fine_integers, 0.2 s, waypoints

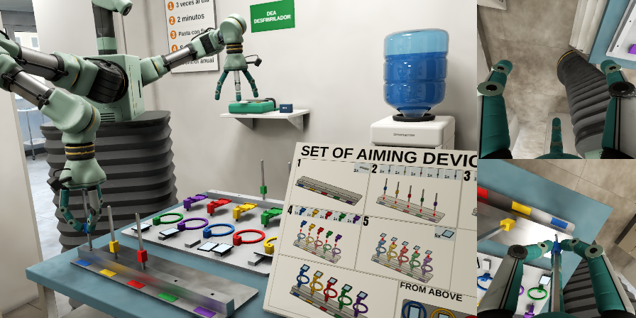R 66 -568 89, -3 -3 -100, -66 75 0, 12, tips 0 -14 146, 13 8 146, -11 6 145. L 448 63 307, 0 0 -100, 0 -100 0, 142, tips 0 82 147, 71 -41 147, -71 -41 147. Base. Camera 366 -1468 407, 5 98 -21, 100 -6 -6
6572,-56833,8892,10920,-29037,220,1201,0,-1374,14583,1322,757,14586,-1149,616,14530,44840,6298,30687,-31394,-11,40,14210,0,8201,14657,7109,-4104,14653,-7110,-4104,14653,0,0,0

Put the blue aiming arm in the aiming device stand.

6541,-56834,8160,10932,-29064,305,0,100,-763,14317,201,206,13988,-155,235,14091,44849,6367,30702,-31408,-12,17,14210,0,8202,14656,7110,-4105,14652,-7110,-4104,14653,60,42,8
